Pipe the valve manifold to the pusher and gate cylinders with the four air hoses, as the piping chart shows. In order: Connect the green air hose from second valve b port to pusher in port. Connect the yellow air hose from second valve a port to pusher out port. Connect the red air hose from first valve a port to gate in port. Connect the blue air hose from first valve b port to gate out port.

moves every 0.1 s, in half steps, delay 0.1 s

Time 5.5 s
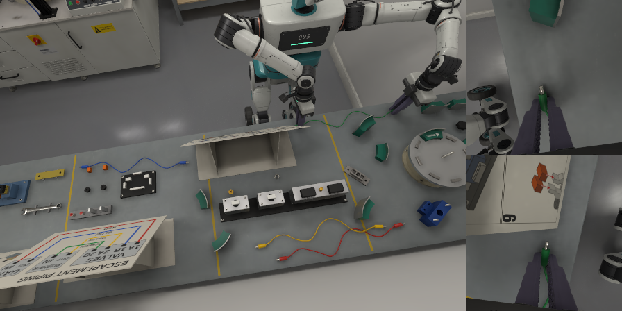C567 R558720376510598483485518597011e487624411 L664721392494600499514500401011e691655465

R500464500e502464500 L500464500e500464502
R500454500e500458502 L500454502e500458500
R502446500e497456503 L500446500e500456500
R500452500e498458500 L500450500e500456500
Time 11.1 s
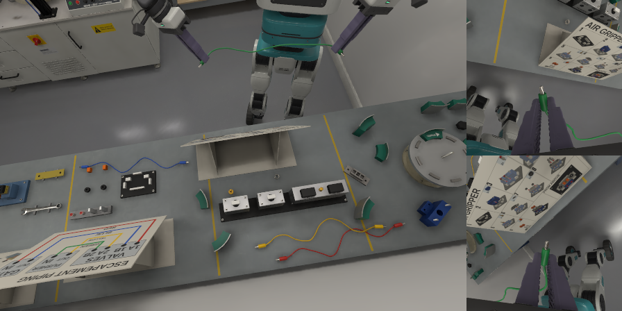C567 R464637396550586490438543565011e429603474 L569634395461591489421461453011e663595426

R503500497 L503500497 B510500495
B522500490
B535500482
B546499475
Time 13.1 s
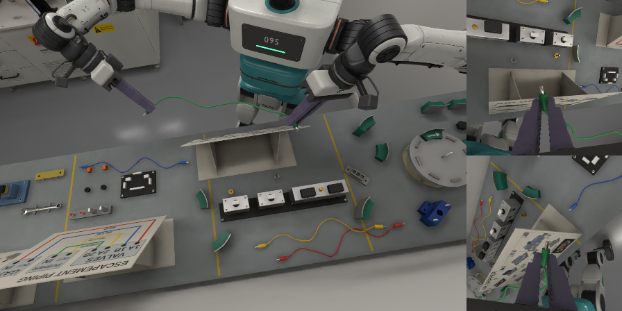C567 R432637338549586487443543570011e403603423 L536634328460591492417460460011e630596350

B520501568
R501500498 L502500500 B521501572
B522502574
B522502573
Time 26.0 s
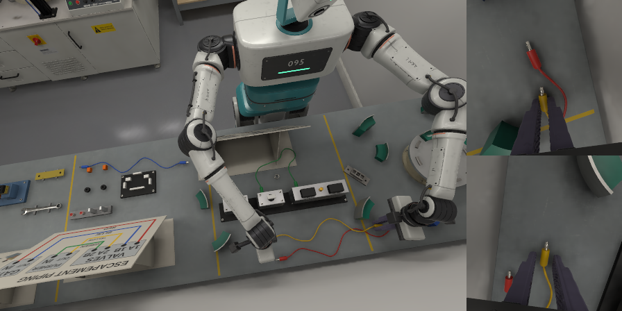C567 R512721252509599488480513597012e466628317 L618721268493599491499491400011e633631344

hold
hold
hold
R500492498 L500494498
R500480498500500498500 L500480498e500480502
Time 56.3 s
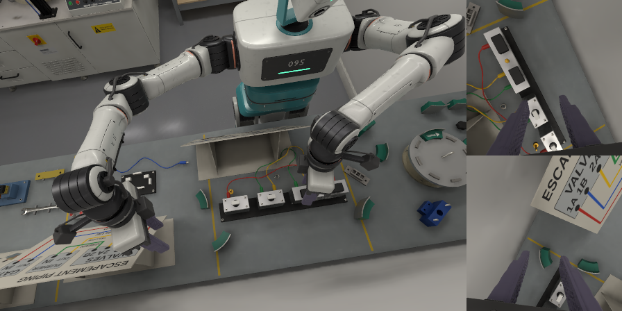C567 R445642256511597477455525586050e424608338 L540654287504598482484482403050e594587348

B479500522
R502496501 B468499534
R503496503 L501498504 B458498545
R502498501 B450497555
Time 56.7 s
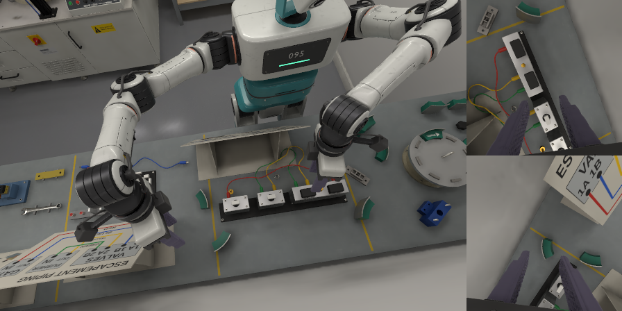C567 R458641261513597478447525581050e430608341 L550654300505598482493482402050e598587367

L502500501 B443497562
B439497567
R500498502 B436496570
B435495571
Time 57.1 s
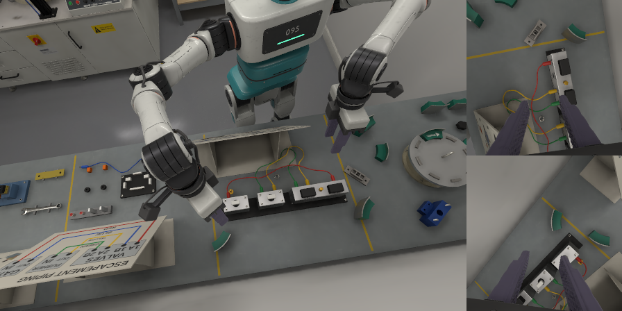C567 R485641275517597481432525569050e441608348 L567654333509598483513482403050e601587408

L498498500 B435495570
B438496568
B443497563
B449497556
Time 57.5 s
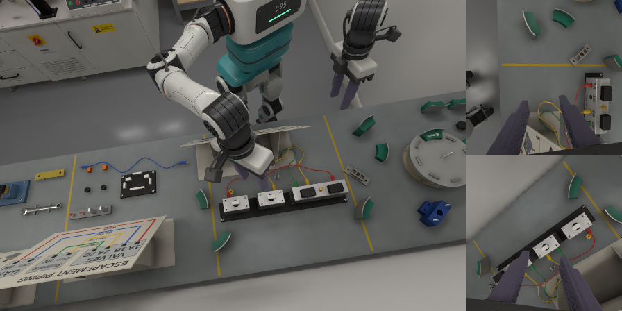C567 R510641298521597486418525551050e450608357 L577654373512598485535482408050e594587449

L499502496 B457498547
R498502499 B466499537
L499502496502500500500 B476499526
R499502496 B487500515
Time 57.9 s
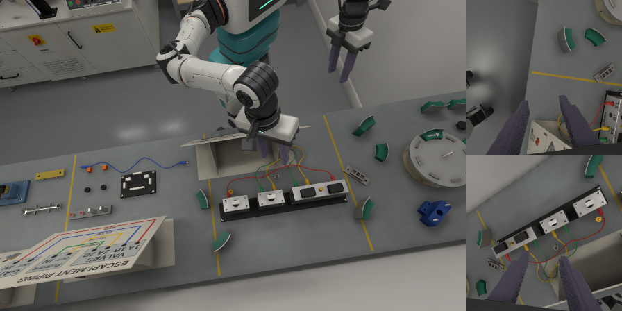C567 R519641310522597488413526543050e454608363 L578654390514598487544482412050e586587471

R497504495 L499502496 B494500502
B491500488
B479501473
R493496504 B465502460
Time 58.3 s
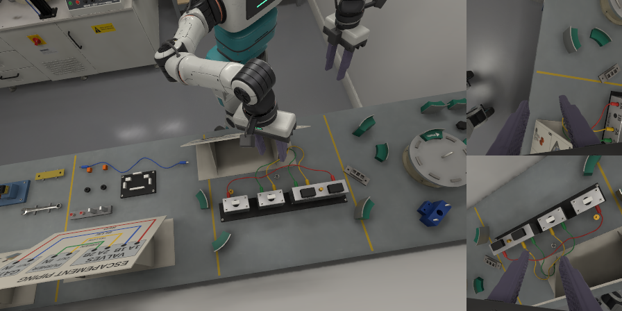C567 R510642311522597487415525546050e446608369 L572655390513598487541483411050e581587472

L493496504 B454502449
R495496503 L494496501 B446502440
B441503433
B438504429
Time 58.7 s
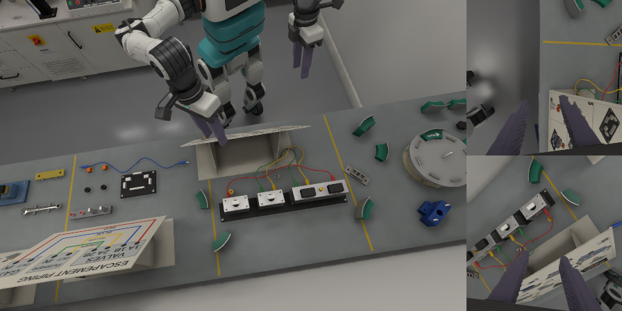C567 R456642333519597483426526562050e411609397 L532654397511598485522483404050e562587474

R499498502 B438505428
R500498502500502500500 L500500502 B440505430
B444504435
B451502443
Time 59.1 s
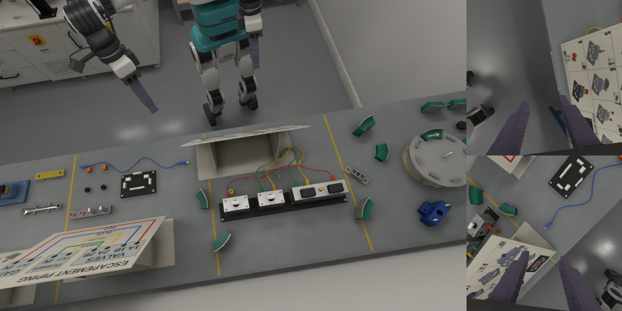C567 R408641365515597479442526577050e376609438 L496654412507598483502483402050e540587481

B461502454
R503502497 L503502497 B471501466
R507502496 B483500480
R505502497500498502500 L505502497 B495500492
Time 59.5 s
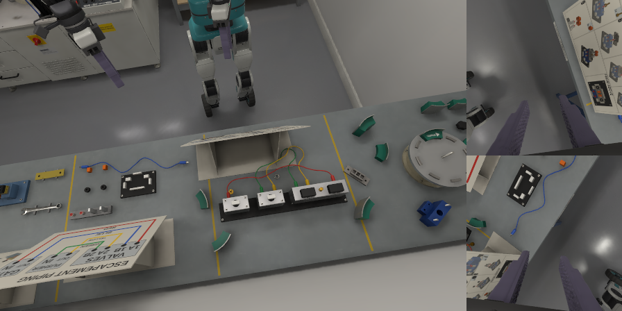C567 R390641382513596477449526582050e362609461 L481654421506598482493482402050e530587486

R505502495 B507500496
B517500491
L501502498 B526500484
B534499478
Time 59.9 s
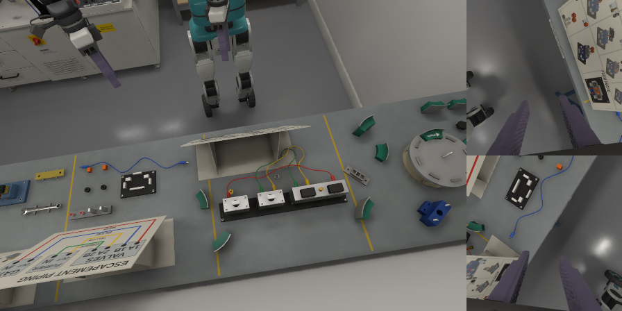C567 R388641377512597477450526583050e362608458 L480654413505598482490482402050e531587478

R498502499 L498502499 B543498473
B550498469
L499502496 B556499465
R498502499 B560498462
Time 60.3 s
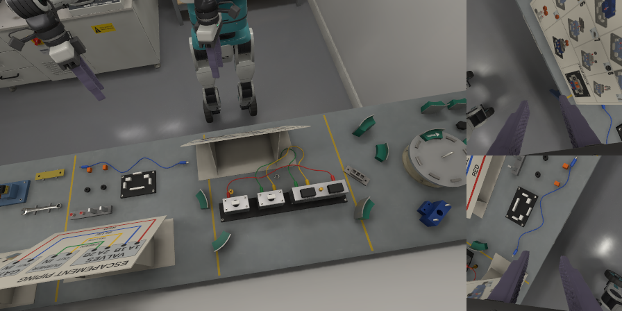C567 R376641363510597476458526587050e357608446 L472654391503598481481482403050e528587451

B564498459
R498502500 B566497458
B567497458
L498500500 B566497459
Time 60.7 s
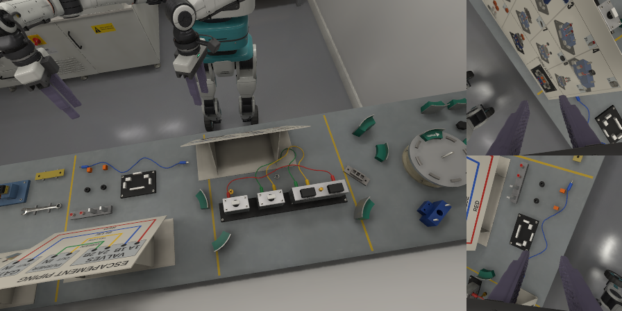C567 R358641347507597475469526592050e350609432 L457654362501598481469483407050e520587414

B564498460
B560498462
B555498466
B549499470
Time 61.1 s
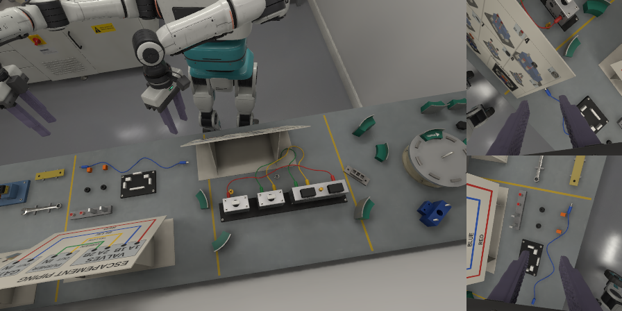C567 R340642334504597475480526595050e342609419 L439654337499598481458483411050e508587382

B541499474
L502498501 B533499479
R500498502 B524500485
R502498500 L502498501 B514500491
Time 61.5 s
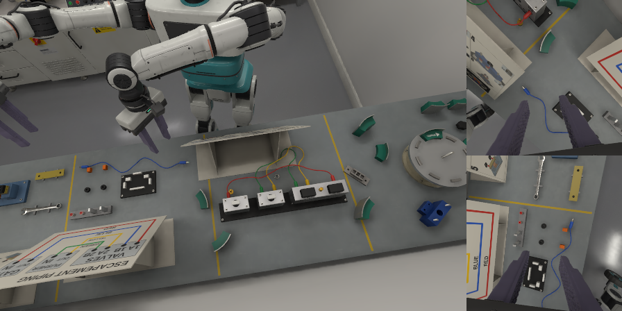C567 R328642327502597475487526596050e337609412 L428654324498598482452483414050e500587364

hold
hold
hold
hold
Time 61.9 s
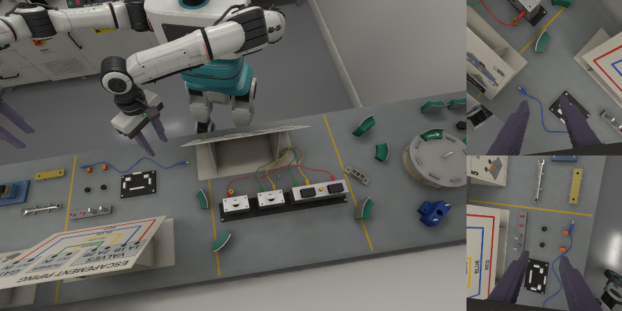C567 R328641328502597474487526596050e337608412 L428654324497598481452482414050e500587363

L500502498
hold
hold
R499516502502500500500 L499510504502496500500
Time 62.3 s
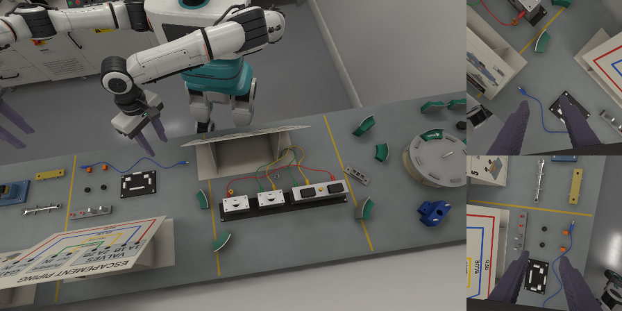C567 R328642327502597474487526596050e337608412 L428654324497598481452483414050e500587363

R495536503504502499500 L498526507506490499500
R491562504508504498500 L495546512508484500500
R487584505509504496500 L494562516510478500500
R485598508509504496500 L493574520514476499500
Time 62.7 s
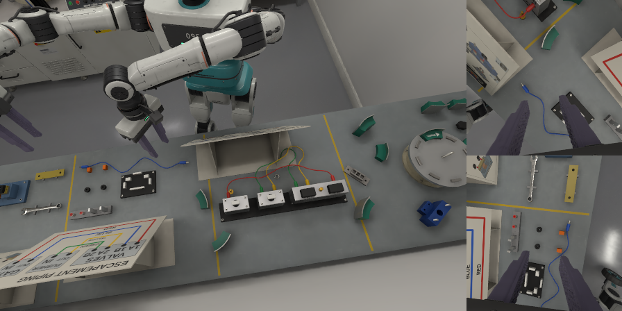C567 R327654328503598479490521597050e335614412 L427663326500599487462488408050e498591361

R486602510512504497500 L491580521515476501500
R486604510512504497500 L493582520511474502500
R485604508512504497500 L495580520511476502500
R483604508510504498500 L498578517510476500500e487534489
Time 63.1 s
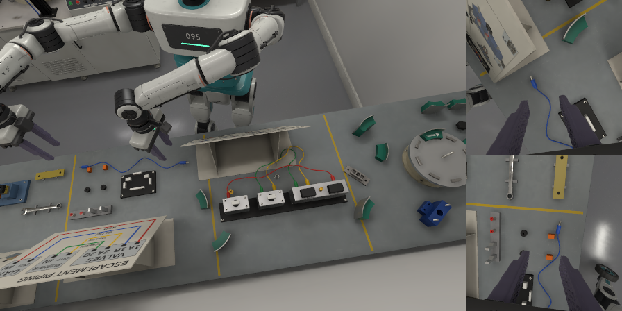C567 R323677330505599488493512599050e334622411 L426681331501600497480497402050e494600357

R485604508510504498500 L499580515510476500500e487536489
R487598507508504498500 L503582514510478500500e493540487
R491588504506502499500 L507582513510478500500
R493568504506502499500 L504564509508482500500
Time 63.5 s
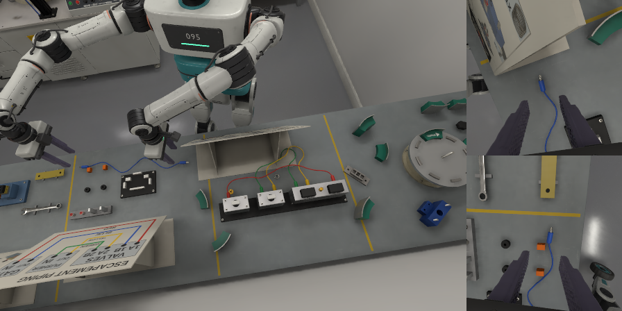C567 R321699332507600494496506600050e335630408 L426699334502600505498505400050e492608355

R495544503 L503542505506490499500
R497520503 L501520504502496500500
hold
R500500500
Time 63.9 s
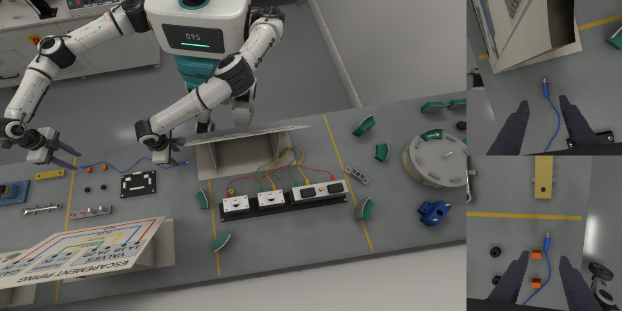C567 R320705332507600496497505600050e335633407 L427705335502600508503508400050e492612354

hold
R500500500500500500477 L500500498500500500477
R498502500 L500502500
R496506499 L502506501
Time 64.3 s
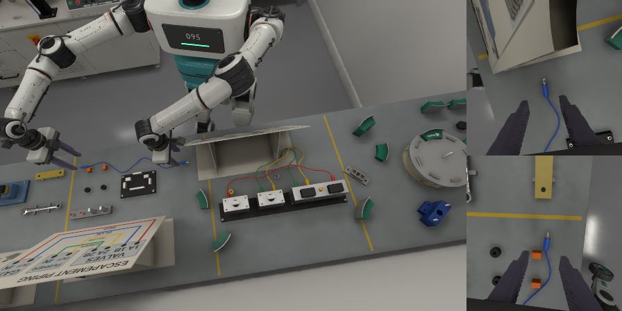C567 R319705332507600496497505600047e335633407 L427705335502600508503508400050e492612354

R494510499 L502512500
R494514499 L501516498
R494522499 L502520500
R494530499 L500526500
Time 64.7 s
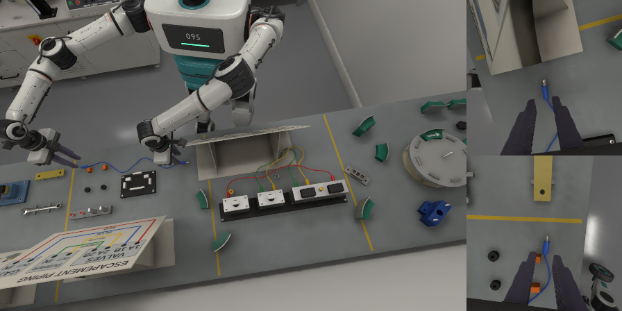C567 R318709332507600496497504600027e336634406 L427709334502600508503508400027e491614353

R494540499 L500540498
R496548501 L500550498
R500546500 L500546500
R502538500 L500538500e503530495
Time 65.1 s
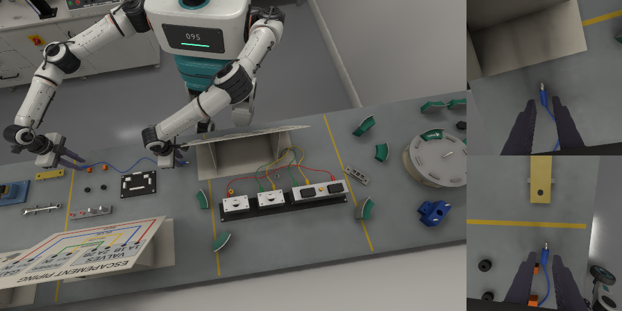C567 R317718332507600496497504600027e337639405 L427718334502600508503508400027e490620353

R502524500 L500526502e505526495
R504514499 L502514500
R506506499 L500504500
R508504500
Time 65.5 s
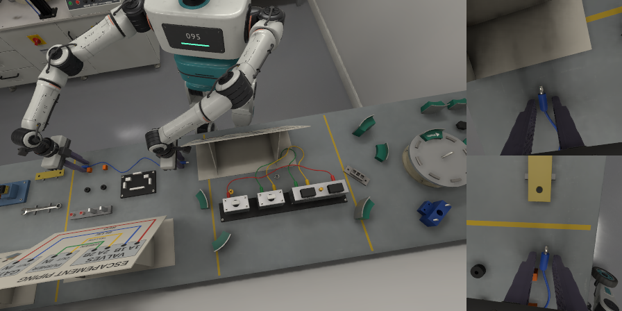C567 R318721332507600496497505600027e338640405 L427721334502600507503507400027e490623352

hold
hold
hold
R504504499501500498473 L500504500502502500473
hold
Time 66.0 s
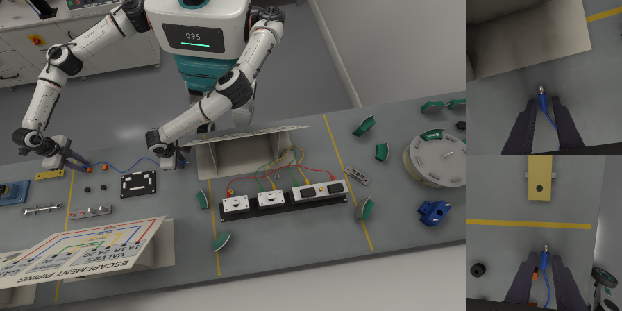C567 R318721332506600496497505600027e338640405 L427721334502600507503507400027e490623352

hold
hold
hold
L500504502500500500500
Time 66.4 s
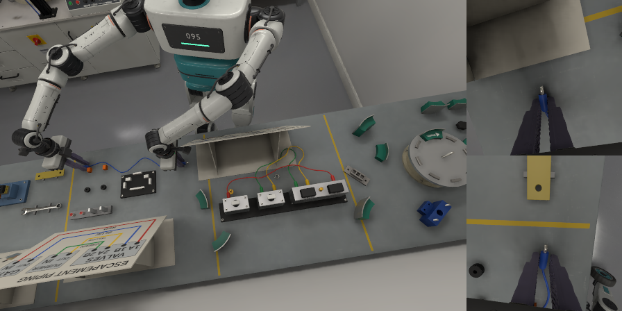C567 R319722332507600496497504600012e338640404 L427721334502600507503507400012e490624352

hold
hold
R502492500 L499492502
R502478500 L499478504
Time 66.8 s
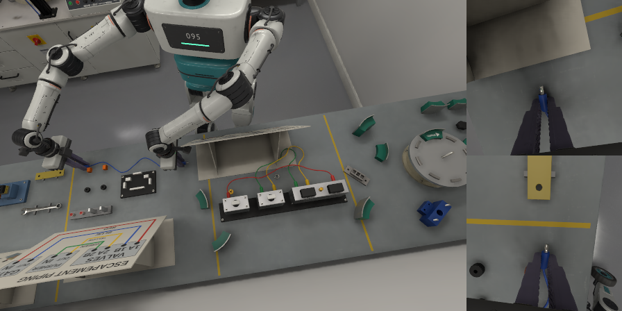C567 R319721332507600496497504600011e338640405 L427721334502600507503507400011e491623352

R497456503 L499456502
R498438507 L499438502
R498430509498500499500e484464520 L497428503500502500500
R502426510497498497500 L498424500500508500500
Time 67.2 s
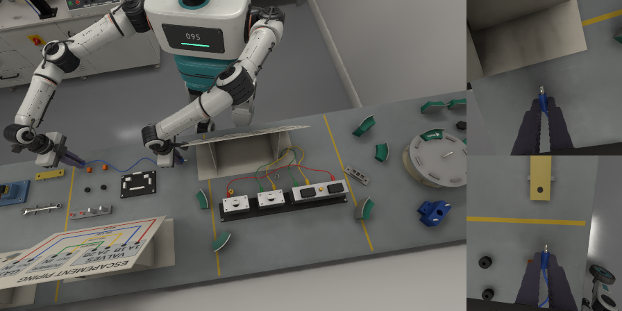C567 R319711333507600496497505600011e335634408 L427711335502600507502507400011e492616352

R510422514492492494500 L500418492499516502500
R516418517488488493500 L502412483497524503500
R522416521485486489500 L503408479495532503500
R527414524482484486500 L504406476495536503500
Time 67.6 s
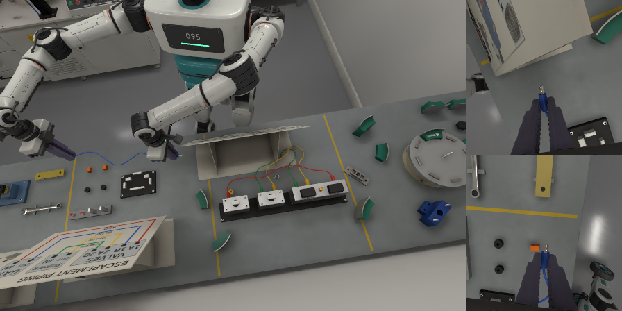C567 R321693336512599489490513599011e330628419 L427692333501600505488505401011e496607354

R529414524482482486500 L506404474495536503500
R528414522482482486500 L506404474493536504500
R529416524482482486500 L506408474493536504500
R529420526482482486500 L510412473493538504500e508466515
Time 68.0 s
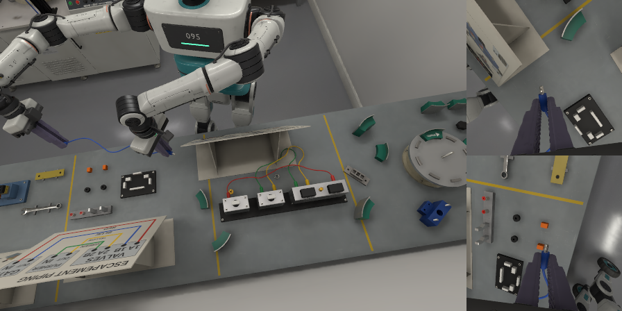C567 R327674341524594477480528594011e326626430 L428671327498600500461499408011e499599356

R531428527484482485500 L516422471493538506500
R532436531486480485500 L522432472493536506500
R534440531486478485500 L526440473494536508500
R535446533486480487500 L530444472494536508500
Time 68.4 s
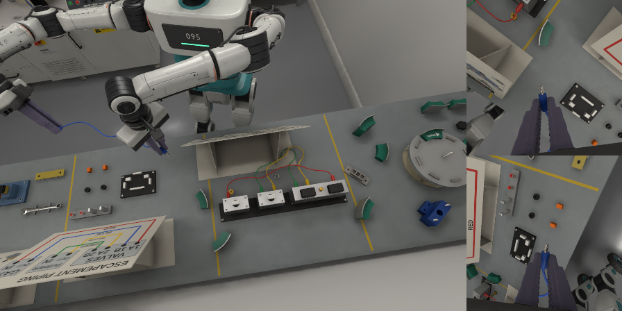C567 R335657349539587469469544584011e325626438 L433652320492600496434491426011e504594357

R535448535486480487500 L532446472492536508500
R535448535486480487500 L533448473492534508500
R533448533486480487500 L531450476494534508500
R532452529486480487500 L527454477496532507500
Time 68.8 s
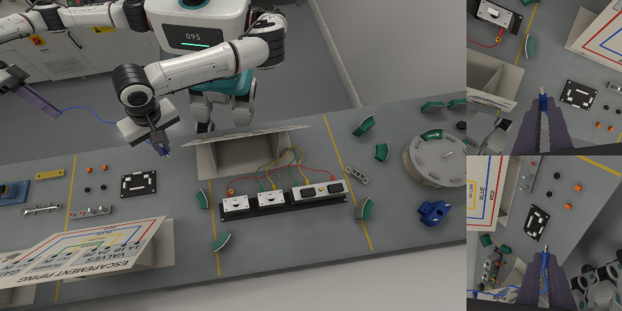C567 R342647355550580467463554575011e325626444 L439642315485599493419484444011e513592357

R522466523491486490500 L520466481495524505500
R514478515496490493500 L513478486497516503500
R508488506 L507488494499508502500
hold
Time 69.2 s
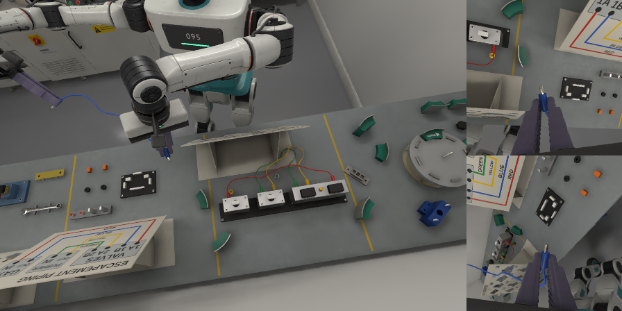C567 R346640360558575468459561568011e325626445 L443635311480598493411479459011e515592357

hold
R500502500498500500500
hold
hold
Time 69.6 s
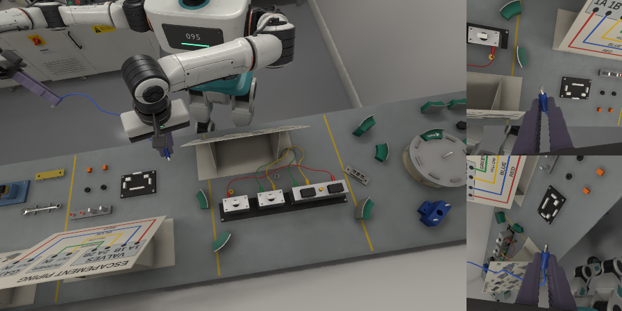C567 R347640360558574467459562567011e324626445 L443635311480598493411479459011e515592357

B499500501
B495500506
B487500516
B477499528
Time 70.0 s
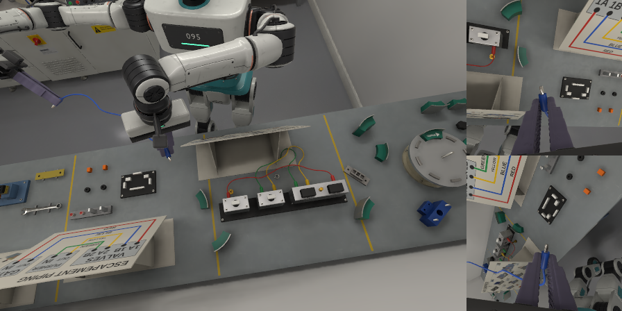C567 R348640359559574468458562567011e325626445 L445635312480598493412479457011e518592360

R503496503 L503498503 B467499539
L503498503 B459498549
R502498501 B452498558
Re500492502 L502498501 B446497565
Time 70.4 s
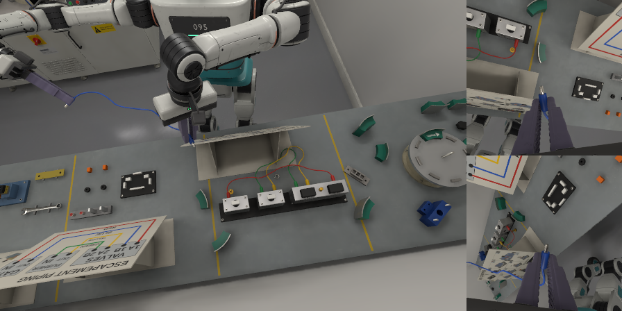C567 R363640361562574476450562561011e329626442 L465635326481598491418479446011e532592386

B442496570
R500498500 B439496574
B438496576
R500500500 B438495576
